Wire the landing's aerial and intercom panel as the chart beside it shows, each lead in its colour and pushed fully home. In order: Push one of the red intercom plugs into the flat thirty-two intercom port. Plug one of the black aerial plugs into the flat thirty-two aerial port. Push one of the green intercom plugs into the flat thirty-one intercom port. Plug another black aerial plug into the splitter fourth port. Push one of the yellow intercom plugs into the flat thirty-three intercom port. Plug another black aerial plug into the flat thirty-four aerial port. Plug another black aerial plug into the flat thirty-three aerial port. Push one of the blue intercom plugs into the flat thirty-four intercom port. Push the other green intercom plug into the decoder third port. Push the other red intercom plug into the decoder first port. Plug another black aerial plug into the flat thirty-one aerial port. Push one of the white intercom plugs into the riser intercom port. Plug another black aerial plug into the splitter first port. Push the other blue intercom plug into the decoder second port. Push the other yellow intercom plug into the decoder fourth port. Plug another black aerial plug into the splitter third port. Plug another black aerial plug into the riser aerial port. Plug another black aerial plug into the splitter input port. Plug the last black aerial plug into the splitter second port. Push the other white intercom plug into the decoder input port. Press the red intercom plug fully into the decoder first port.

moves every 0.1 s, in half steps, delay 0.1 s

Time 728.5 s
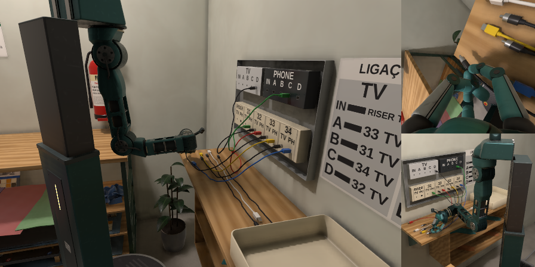C517 R483610535490572568511569429014t500529604i509505650m494503648e426582478

R526492538500482500500
R524506539500480500500
R522518536500480500500
R512532526502484499500
R505538516502490499500
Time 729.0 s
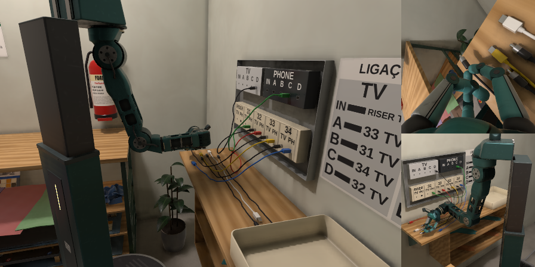C517 R489613544478572566523570432013t500529605i509505650m494503648e441579482

R499538508500494500500
R497530502
R497518500
hold
hold
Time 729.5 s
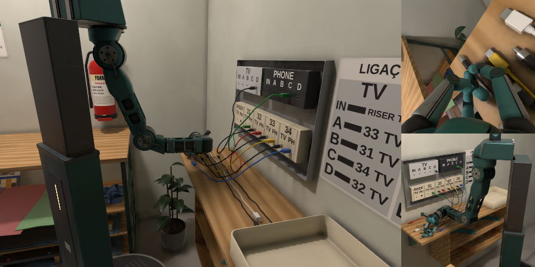C517 R488619545476572565525570433013t500529604i509505650m494503648e443578483

hold
Rt500501501i504502499m499501499
Rt500501502i509505499m491505499
Ri509505499
Ri509505498m491505499
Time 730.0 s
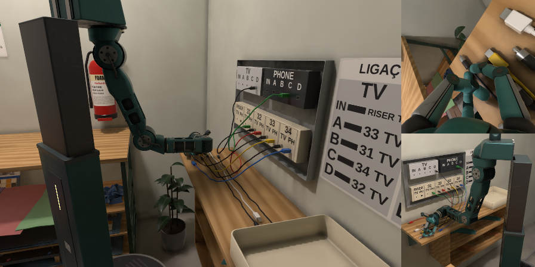C517 R488619545476572565525570433022t500530606i514508648m489506647e443579483

Ri510506499m493504502
Rt500500498i511506501m497502502
Ri509505505m500500503
Ri502501505m501500503
Ri494496502m501499503
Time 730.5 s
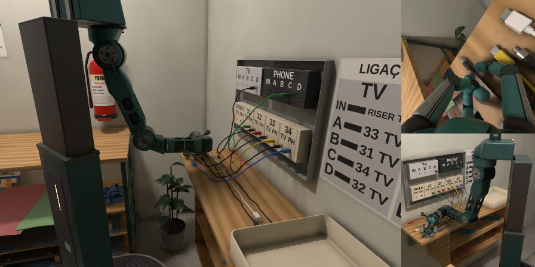C517 R488619545477572566525570433031t500530605i520512648m484509650e443579483

Rt500500501i491495502m501500501
Ri491495501m501500499
Rt500500502i495497501m499501498
Ri502501500m497502498
Ri506503499m495503498
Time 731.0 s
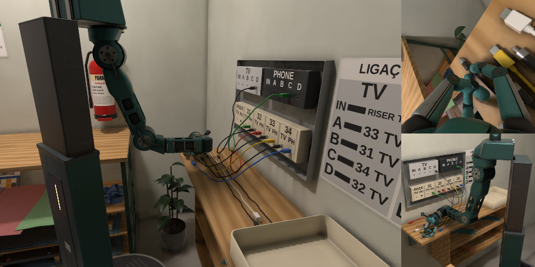C517 R488619545476572565525569432023t500530606i511506650m486508648e443579483

Ri509505498m495503500
Ri509505498m495503502
Rt500500498i510506499m497502504
Ri510506502m502499503
R500502500i506504505m505497502
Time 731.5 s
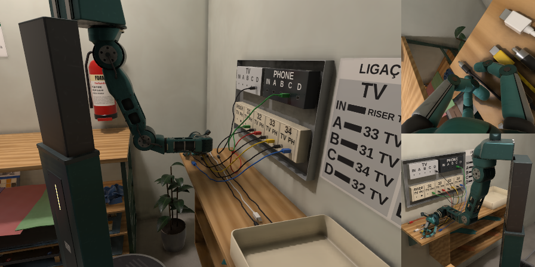C517 R488619545476572565525570433032t500530605i521512647m484509649e443578483

Ri497498503m506496502
Rt500500501i495497503m500500499
Ri492495502m498501499
Ri492495501
Rt500500501i495497502
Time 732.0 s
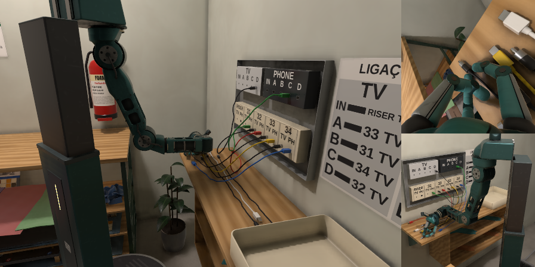C517 R489619545477572565525569433024t500530606i513507650m486508649e443579483

Ri500500501m498501501
Ri506503500m497502502
Ri509505499m495503502
Rt500500499i509505499m494503503
Ri509505498m493504503
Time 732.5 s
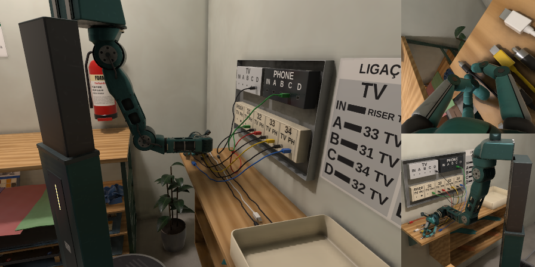C517 R488619545476572565525570433027t500530606i516509649m485508649e443578483

R503496500504508502500i509505499
R504486499511518504500i508504501m493504503
R509476498516528508500i500500502m496503501
R514468499519538508500t500500501i495497503m502499500
R526466501522546509500i492495502m505497500
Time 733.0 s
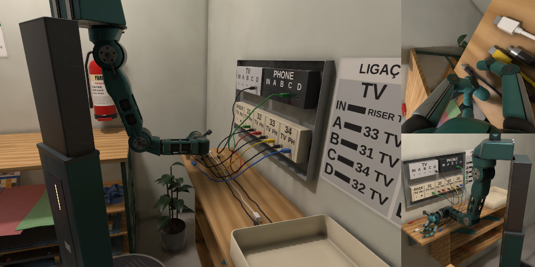C517 R491614545487564576509577437036t500530606i522513650m480512652e436580480

R537466502522552509500i494496502
R551472504518554507500
R560478507514556505500i498499501
R568484511511556504500
R575488514507556502500
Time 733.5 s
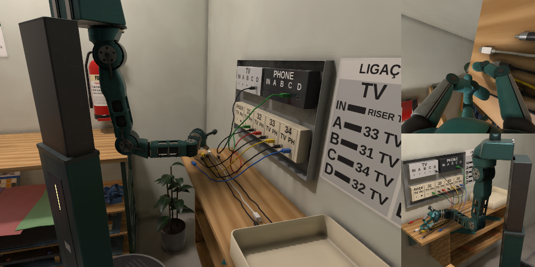C517 R506607547522552582476585453028t500530606i516509652m484509652e425582479

R582492513502556503500
R585496514497556502500
R585498516494554502500
R582502516492552503500
R567504512491544504500
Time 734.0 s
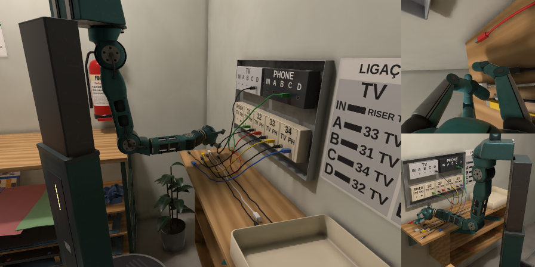C517 R528606550556555562454583468028t500530606i516509652m484509652e428582482

R546504511491530504500
R532502509492522503500
R526506508492518503500
R524508509492518503500
R530506510492522503500
